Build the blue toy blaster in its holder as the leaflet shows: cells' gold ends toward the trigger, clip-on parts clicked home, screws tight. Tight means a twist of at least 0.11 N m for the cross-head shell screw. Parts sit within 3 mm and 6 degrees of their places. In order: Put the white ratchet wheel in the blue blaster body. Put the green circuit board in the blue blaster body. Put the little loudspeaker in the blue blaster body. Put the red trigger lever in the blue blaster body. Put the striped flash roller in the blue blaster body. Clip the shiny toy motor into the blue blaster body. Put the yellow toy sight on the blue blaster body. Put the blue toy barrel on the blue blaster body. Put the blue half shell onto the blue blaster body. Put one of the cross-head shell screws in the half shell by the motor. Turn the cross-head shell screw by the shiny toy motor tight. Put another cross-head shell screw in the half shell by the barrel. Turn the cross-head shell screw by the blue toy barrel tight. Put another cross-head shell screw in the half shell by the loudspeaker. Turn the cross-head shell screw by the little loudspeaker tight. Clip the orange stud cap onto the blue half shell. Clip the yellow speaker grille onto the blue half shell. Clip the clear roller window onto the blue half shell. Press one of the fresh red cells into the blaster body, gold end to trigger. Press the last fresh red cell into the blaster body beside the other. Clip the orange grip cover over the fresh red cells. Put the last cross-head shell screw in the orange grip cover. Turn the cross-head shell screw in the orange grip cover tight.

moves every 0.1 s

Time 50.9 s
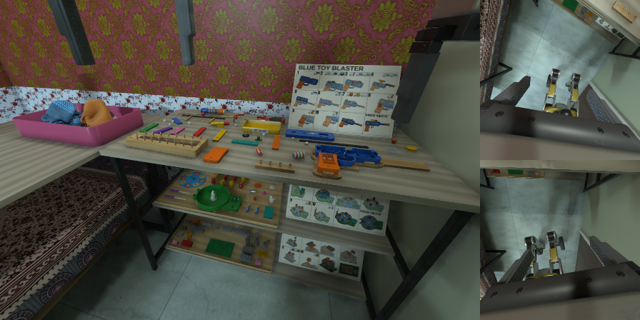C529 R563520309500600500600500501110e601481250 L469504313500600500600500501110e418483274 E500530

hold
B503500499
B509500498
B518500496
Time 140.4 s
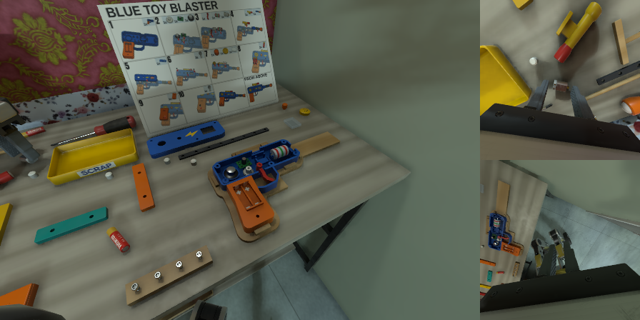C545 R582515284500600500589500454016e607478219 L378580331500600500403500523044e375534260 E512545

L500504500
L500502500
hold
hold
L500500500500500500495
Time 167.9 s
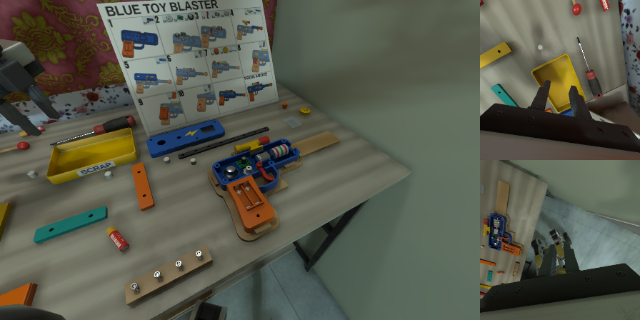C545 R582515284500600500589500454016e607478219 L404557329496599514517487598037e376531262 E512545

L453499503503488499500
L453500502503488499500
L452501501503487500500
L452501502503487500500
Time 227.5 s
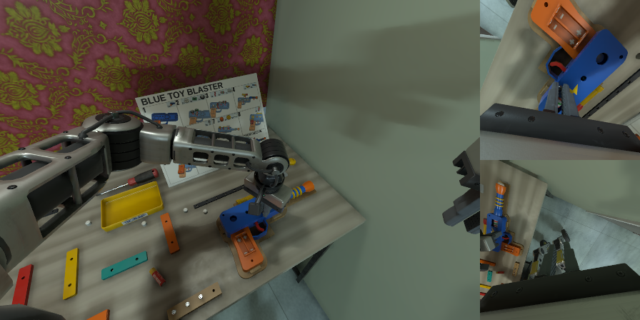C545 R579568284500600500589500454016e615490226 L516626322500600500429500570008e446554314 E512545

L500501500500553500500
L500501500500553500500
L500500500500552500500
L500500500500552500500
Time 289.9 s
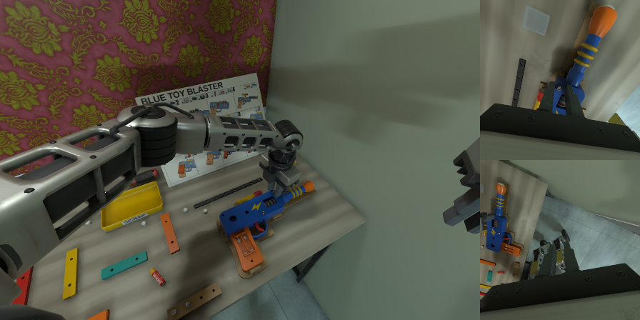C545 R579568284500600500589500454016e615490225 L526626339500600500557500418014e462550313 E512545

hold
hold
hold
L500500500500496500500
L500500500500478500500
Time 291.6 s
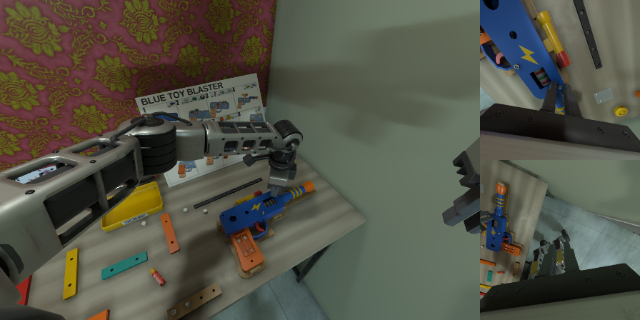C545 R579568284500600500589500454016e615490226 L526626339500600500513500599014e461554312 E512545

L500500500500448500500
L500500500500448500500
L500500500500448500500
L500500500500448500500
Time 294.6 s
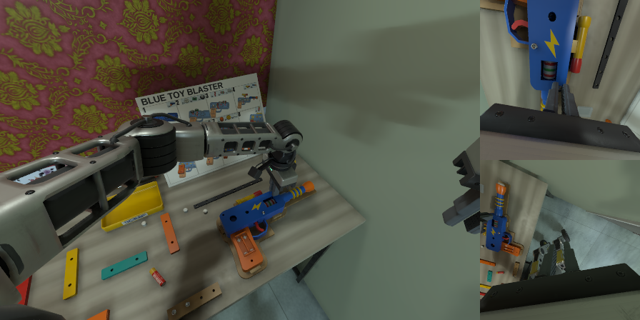C545 R579568284500600500589500454016e615490226 L525626340500600500475500597008e461555312 E512545

L500500500500551500500
L500500500500551500500
L501500500500551500500
L500500500500551500500
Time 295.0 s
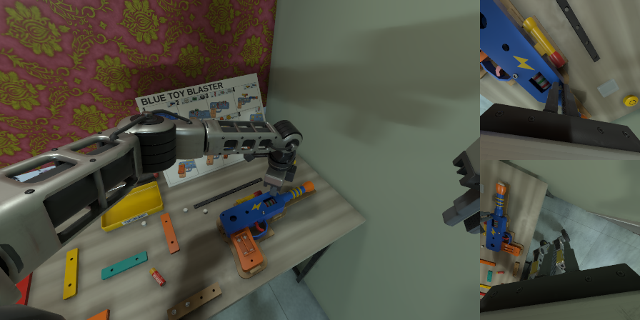C545 R579568284500600500589500454016e615490226 L525626340500600500550500587008e461553313 E512545

L500500500500551500500
L500499500500551500500
L500499500500551500500
L500499500500551500500
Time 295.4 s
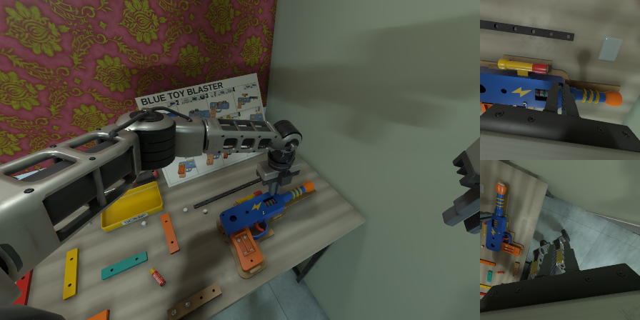C545 R579568284500600500589500454016e615490225 L525626340500600500596500527008e461552313 E512545

L500499500500547500500
L501500500500530501500
hold
hold
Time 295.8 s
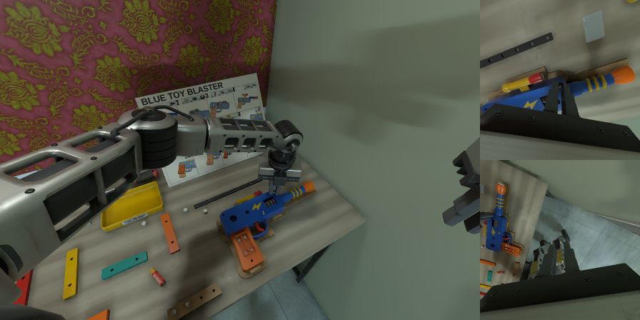C545 R579568284500600500589500454016e615490226 L525626340499600500600501491008e462551313 E512545

hold
L500499500500500499508
hold
L500500500
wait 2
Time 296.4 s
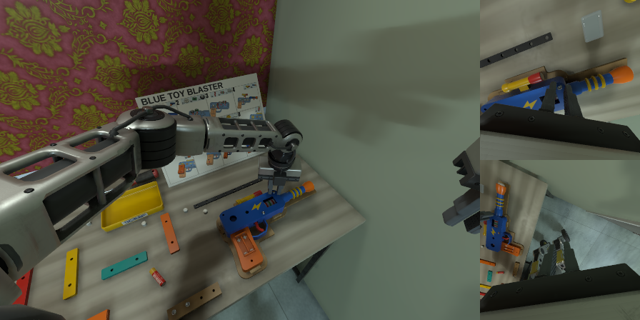C545 R579568284500600500589500454016e615490226 L526626340500600500600500491016e461551313 E512545

hold
L499493498500498500503
L497487495500496500500
L492489489500490500500
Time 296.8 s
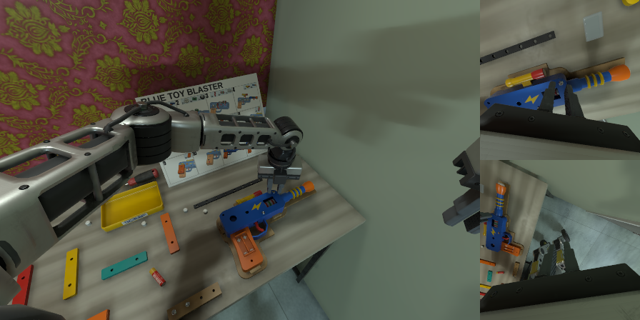C545 R579568284500600500589500454016e615490226 L525622338501600500600500496019e459550314 E512545

L487496482500484500500
L485499479500481501500
L485499478499481500500e480504501
L485500478499481500500e479505500
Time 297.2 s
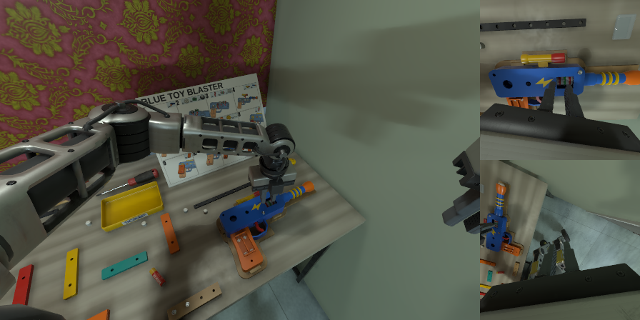C545 R579568284500600500589500454016e615490226 L518622329500600500597500524019e450550315 E512545

L485501478500481500500
L485501478500481500500
L485500478499481500500
L484500479499481500500
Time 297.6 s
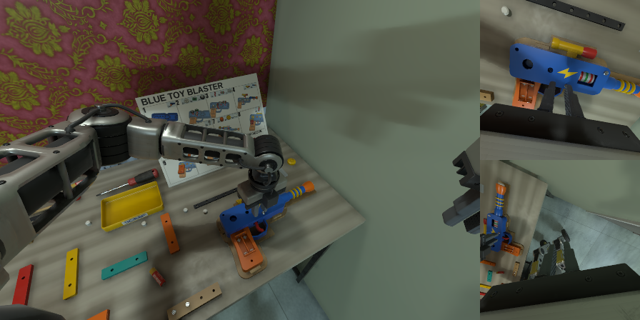C545 R579568284500600500589500454016e615490226 L511622319500600500586500551019e442551315 E512545

L484500479500481500500
L485501478500481501500
L486501478499481501500
L486500478500481500500
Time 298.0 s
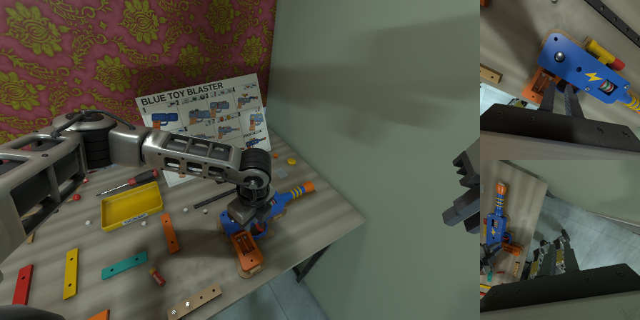C545 R579568284500600500589500454016e615490226 L505622310500600500568500573019e435553314 E512545

L485500478500481500500
L485500478500481500500
L485500479500481500500
L485500479499481500500
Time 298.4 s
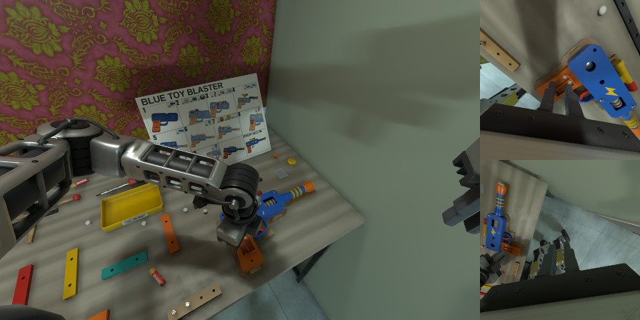C545 R579568284500600500589500454016e615490226 L498622300500600500544499590019e428556312 E512545

L485500480499481500500
L485502480500481500500
L485504481500481500500
L485505481500481501500
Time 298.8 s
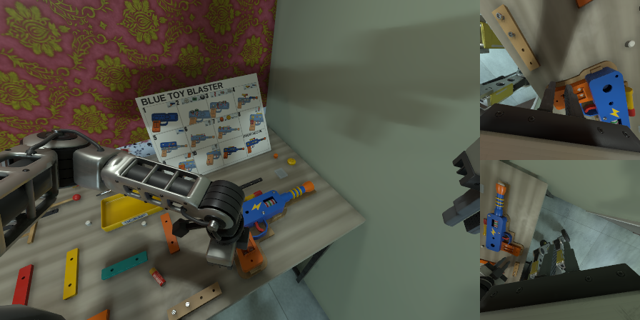C545 R579568284500600500589500454016e615490226 L491623291501600500516500599019e422559309 E512545

L485505481500481501500
L486505481500481500500
L486505481500481500500
L485505481499481500500
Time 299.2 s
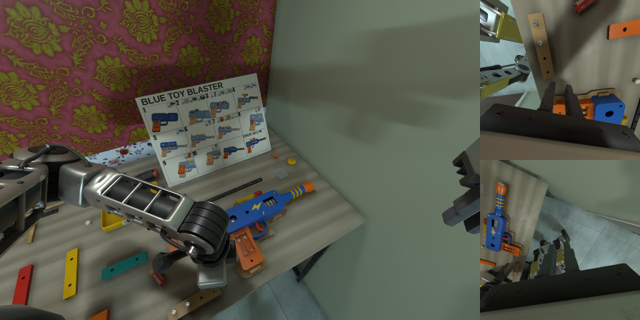C545 R579568284500600500589500454016e615490226 L485625283500600500487500599019e417563304 E512545

L485505481499481500500
L485505481500481500500
L484506481500482500500
L481508482500486500500
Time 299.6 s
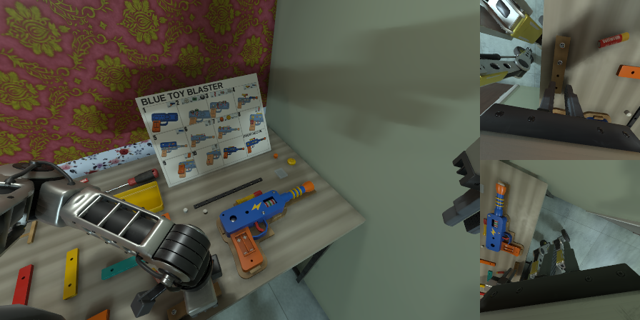C545 R579568284500600500589500454016e615490226 L478628275500600500460500592019e410567299 E512545

L478510483500490500500
L480510487
L486509491
L493505496
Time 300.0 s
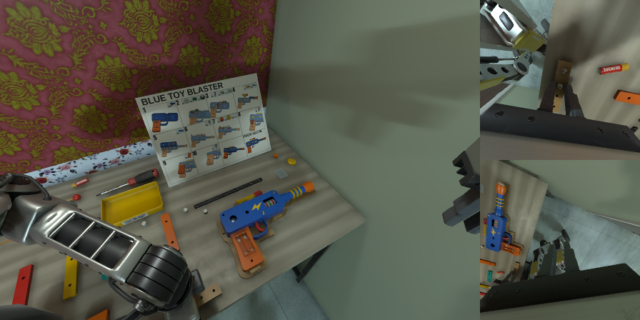C545 R579568284500600500589500454016e615490226 L471632269500600500454500589019e403568292 E512545

hold
hold
hold
L500500500500500500496
hold
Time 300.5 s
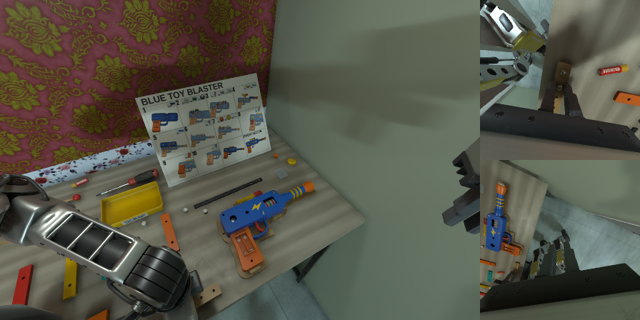C545 R579568284500600500589500454016e615490226 L470632269500600500454500589015e402568292 E512545

L500500500500500500496
hold
L500500500500500500497
hold
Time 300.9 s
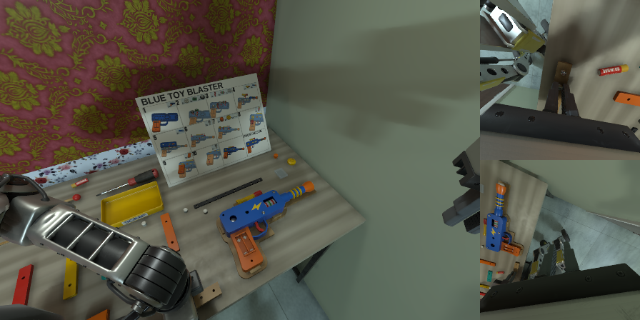C545 R579568284500600500589500454016e615490226 L470632269500600500454500589008e402568292 E512545

hold
hold
L500500500500500500497
L500500500500500500506
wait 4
L500498500
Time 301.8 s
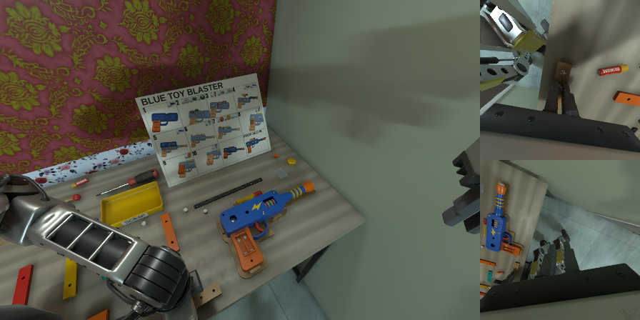C545 R579568284500600500589500454016e615490226 L470632269501600500454500589008e402568292 E512545

L500496500
L500495500
L500495500
L500495500e502497505
